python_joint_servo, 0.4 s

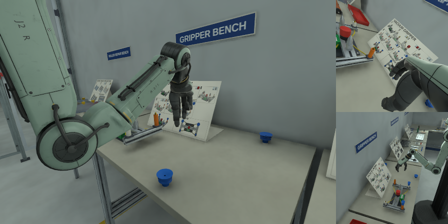R joints 35 -1 125 23 -93 -29, 482 -160 997, 2 2 -100, 100 5 2, 69, tips 19 12 149, 31 100 150, 8 100 150, -13 49 80. Torso joints 756. Base. Camera -126 -319 1193, 92 31 -26, 30 -95 -7
arm.servo_j([0.603, -0.017, 2.185, 0.398, -1.616, -0.513])
arm.gripper.move(0.069)
arm.move_thumb(0.019, 0.012, 0.149)
arm.move_index(0.031, 0.100, 0.150)
arm.move_middle(0.008, 0.100, 0.150)
arm.move_ring(-0.013, 0.049, 0.080)
torso.move(0.756)
base.move(0.000, 0.000, 0.000)

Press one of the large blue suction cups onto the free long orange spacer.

arm.servo_j([0.810, -0.221, 2.357, 0.451, -1.638, -0.637])
